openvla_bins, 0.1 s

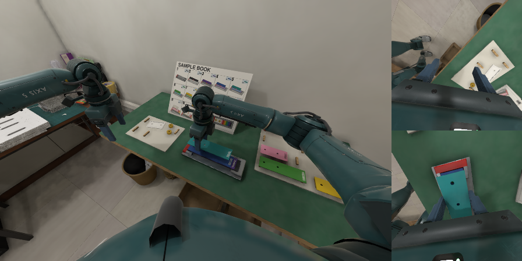R 24 53 549, 0 73 68, 47 -60 64, 54. L -297 -4 493, 0 73 69, -1 -69 73, 80. Base. Camera 1366, 0 -73 -68

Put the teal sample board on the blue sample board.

128 129 129 128 128 128 102 128 128 128 128 128 128 186 128 128 128
